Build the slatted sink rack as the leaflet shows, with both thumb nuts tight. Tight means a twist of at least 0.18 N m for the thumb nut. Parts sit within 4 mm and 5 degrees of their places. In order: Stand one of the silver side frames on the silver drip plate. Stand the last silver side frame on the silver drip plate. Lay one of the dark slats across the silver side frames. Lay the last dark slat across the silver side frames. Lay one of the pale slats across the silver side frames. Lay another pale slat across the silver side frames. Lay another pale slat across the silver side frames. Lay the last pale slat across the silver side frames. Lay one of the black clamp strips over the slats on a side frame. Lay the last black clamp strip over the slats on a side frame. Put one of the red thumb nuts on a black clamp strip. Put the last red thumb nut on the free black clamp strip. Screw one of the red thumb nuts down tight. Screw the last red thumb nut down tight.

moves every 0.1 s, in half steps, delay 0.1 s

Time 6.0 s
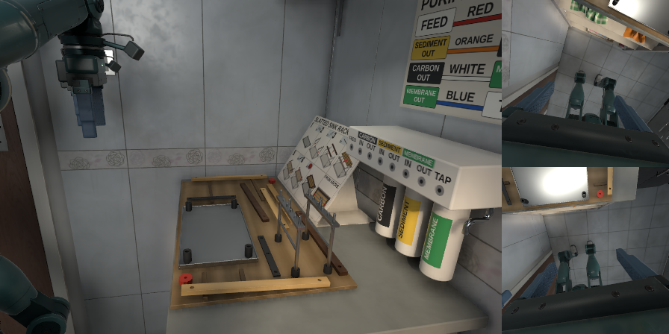C518 R429529390499600500531501405110e426499320 L391535452499600500532500405110e340454501

hold
B503498498
B510493494
B520487489
B530480484
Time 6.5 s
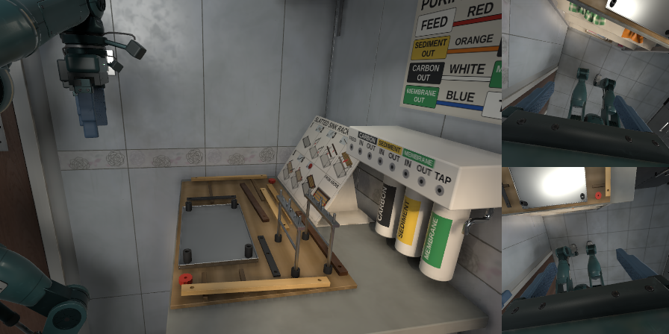C518 R433528387499600500529500404110e430499317 L396535449499600500530500405110e347454499

B539475480
B545470476
B549467473
B551465472
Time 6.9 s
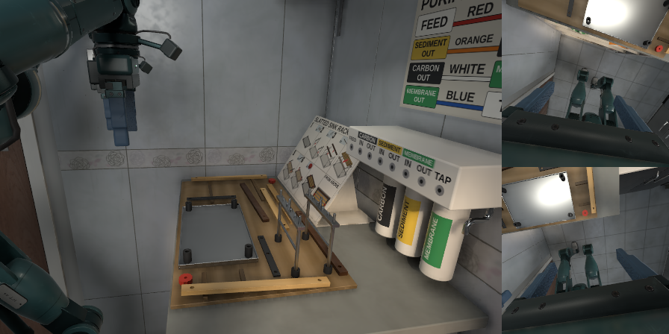C518 R455529373499600500523500403110e446499303 L422535437499600500523500403110e377454491

B551465472
B549466473
B545469475
B540473477
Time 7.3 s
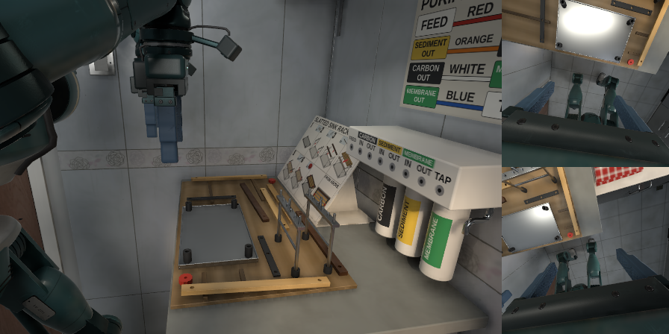C518 R478529354499600501514501401110e463499285 L451535421499600500515500401110e410454478

B533478481
B525484486
B515490492
hold
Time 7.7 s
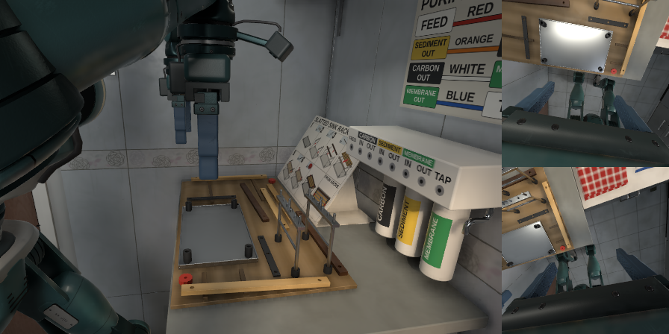C518 R490529343499600501510501400110e472499275 L466535411499600500511500401110e427454471

hold
hold
hold
hold
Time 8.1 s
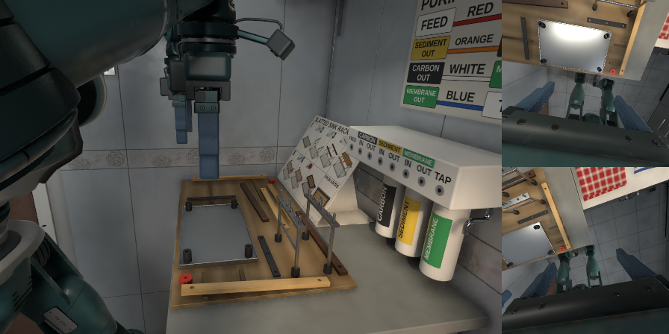C518 R489528344499600500510501400110e472499275 L465535412499600500511500401110e427454471

hold
hold
L512500501500508500500e514514506
L528500502500516500500e529530515
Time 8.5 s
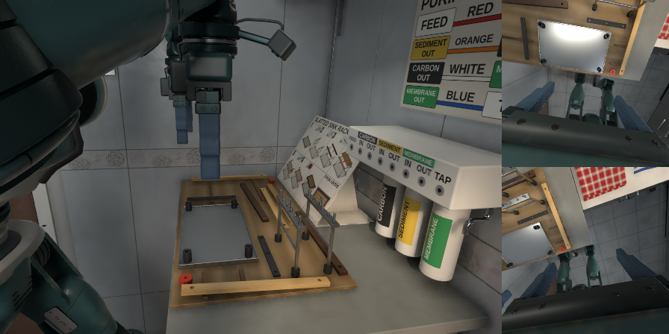C518 R489529343499600500510501400110e472499275 L466535412499600500508500400110e428455471

L546500502500524500500e542542517
L555502504500530500460e545540509
L560504504500534500460
L562504503500534500460
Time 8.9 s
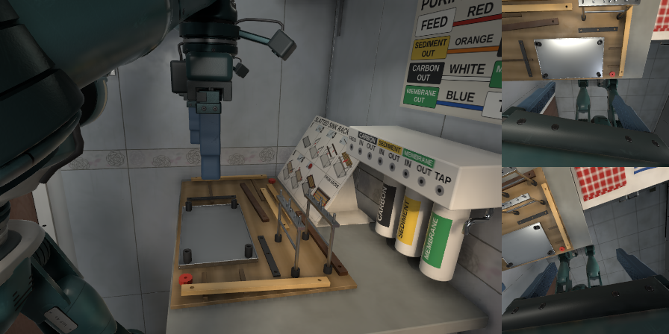C518 R489529343499600500510501400110e472499275 L478536412499600500486500401098e437464473

L562504503499534498460
L563506505501536497460
L563508505502536499460e532518482
L562510503500534500467e531518481
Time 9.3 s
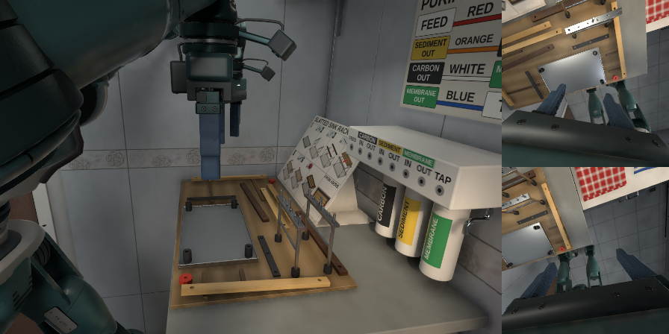C518 R489529343499600500510500400110e472499275 L490537413499600500463500407066e443468471

L562512503500534500500e532522482
L560514504499536498500e531524481
L561516506501536497500
L563518505502534499500
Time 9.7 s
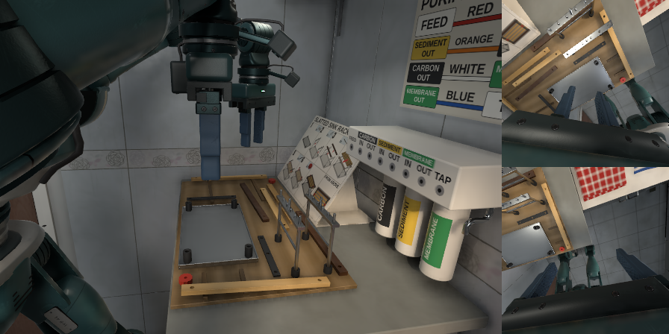C518 R489529343499600500510500400110e472499275 L503540414499600500439500420038e450472467

L562520503500534500500
L562524503499536498500
L560528504499536498500
L562530503500534500500e532532465
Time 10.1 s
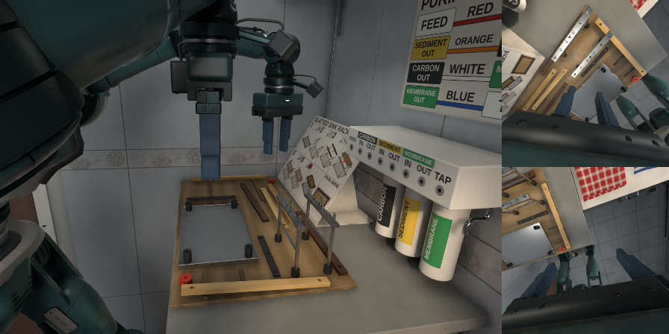C518 R489529343499600500510500400110e472499275 L519545415499600500418500442038e459482460

L562532503500534500500e532532460
L562536503501536497500
L560542504501534497500
L558546505499532498500
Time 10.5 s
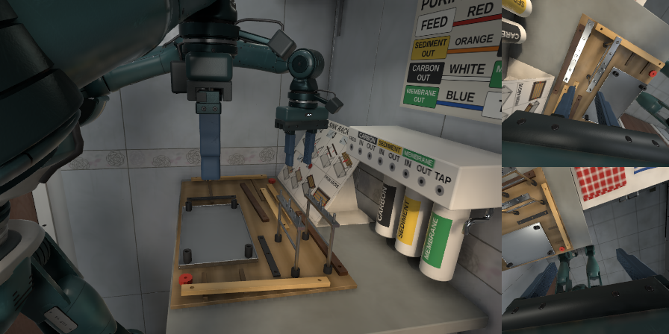C518 R489529343499600500510500400110e472499275 L531552416499600500407500463038e465488453

L548546503499528498500
L535540503502520499500
L519522502502510499500
L506506499
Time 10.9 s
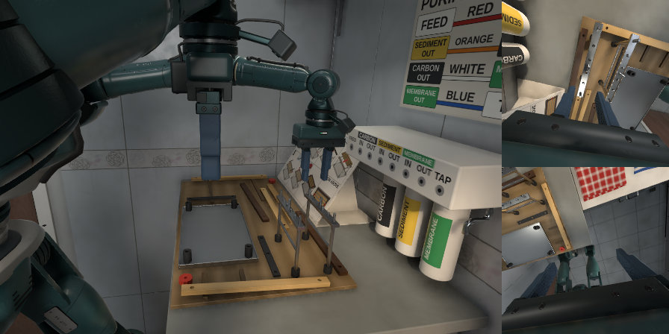C518 R489529343499600500510500400110e472499275 L540561416499600500402499481038e470499443

L502498499499500498500
L500500500
L500502500
L501514497
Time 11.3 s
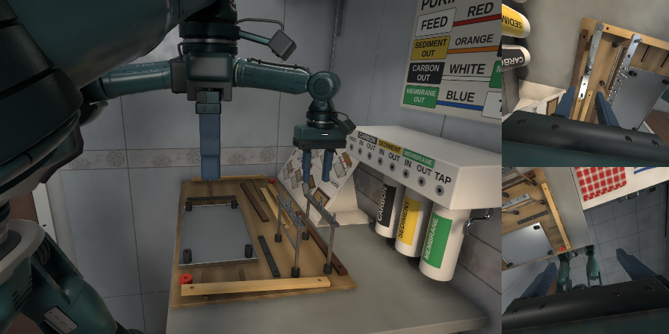C518 R489529343499600500510501400110e472499275 L540561416500600500402500481038e470499443

L502530495
L503542492500502500500
L505548491
L504546494
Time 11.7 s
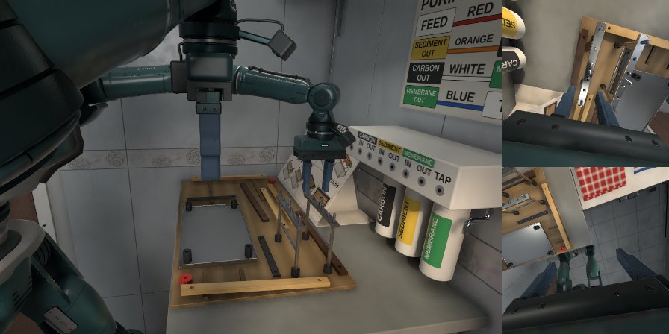C518 R489529343499600500510501400110e472499275 L541570415500600500402500482038e471505441

L501538497e500516496
L500532500e499512498
L500528500e500510496
L500518500e501508497
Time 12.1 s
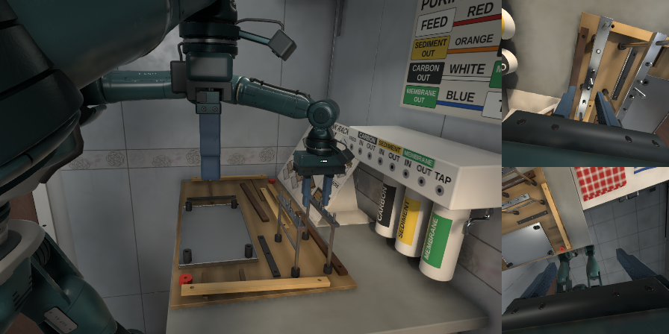C518 R489529343499600500510501400110e472499275 L541577415500600500402500482038e471508440

hold
hold
L500498500500500500462
hold
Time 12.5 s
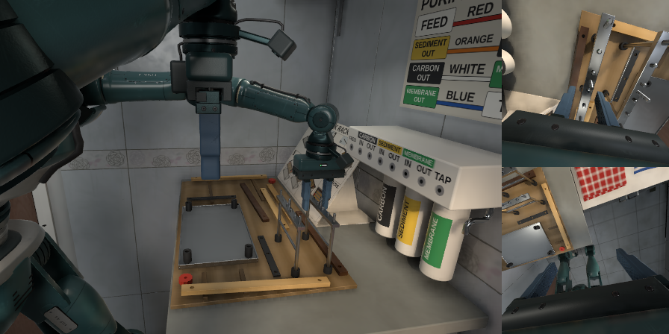C518 R489529343499600500510501400110e472499275 L541578415500600500402500482038e471508440

hold
L500500500
hold
hold
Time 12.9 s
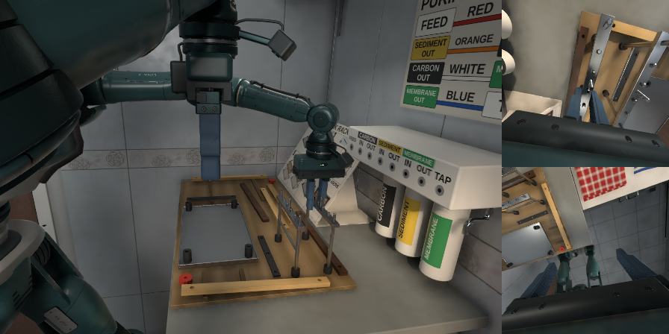C518 R489529343499600500510501400110e472499275 L541578415500600500402500482016e471508440

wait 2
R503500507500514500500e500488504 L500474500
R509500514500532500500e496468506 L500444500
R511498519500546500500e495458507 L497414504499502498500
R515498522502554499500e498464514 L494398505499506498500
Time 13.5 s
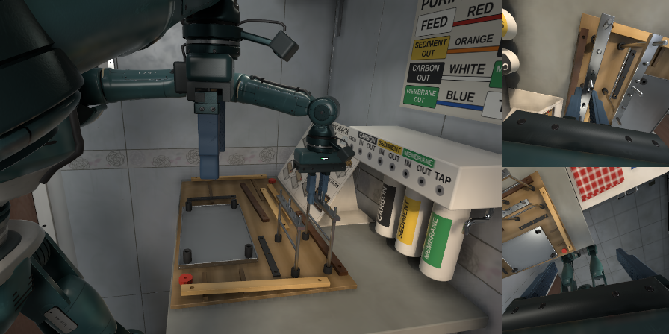C518 R490529345499600500498500400110e471496276 L541572415500600500402500482015e471505440

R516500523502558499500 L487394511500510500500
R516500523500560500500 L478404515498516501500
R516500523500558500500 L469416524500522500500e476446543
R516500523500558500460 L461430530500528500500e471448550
